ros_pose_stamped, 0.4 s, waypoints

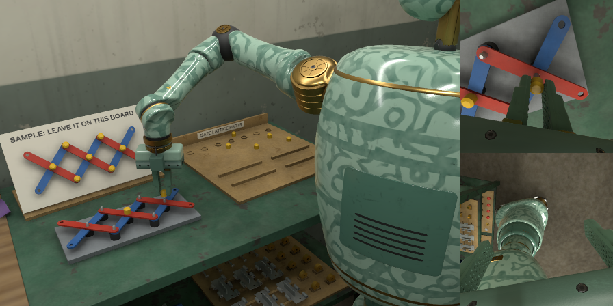R 344 -201 332, 0 0 -100, 0 -100 0, 110. L -110 565 73, 0 0 -100, 53 -85 0, 15. Base. Camera -804 -140 628, 74 53 -42, 57 -82 -3
right_pose: {position: {x: 0.3436, y: -0.2010, z: 0.3318}, orientation: {x: -1.000, y: 0.000, z: 0.001, w: 0.000}}
right_gripper: {position: 0.1100}
left_pose: {position: {x: -0.1102, y: 0.5652, z: 0.0728}, orientation: {x: 0.962, y: 0.273, z: 0.000, w: 0.002}}
left_gripper: {position: 0.0154}
base: {forward: 0.0000, left: 0.0000, turn_left: 0.000}

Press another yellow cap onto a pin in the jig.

right_pose: {position: {x: 0.3438, y: -0.2010, z: 0.3317}, orientation: {x: -1.000, y: 0.000, z: 0.001, w: 0.000}}
left_pose: {position: {x: -0.1098, y: 0.5652, z: 0.0657}, orientation: {x: 0.962, y: 0.274, z: -0.001, w: 0.001}}
left_gripper: {position: 0.0000}
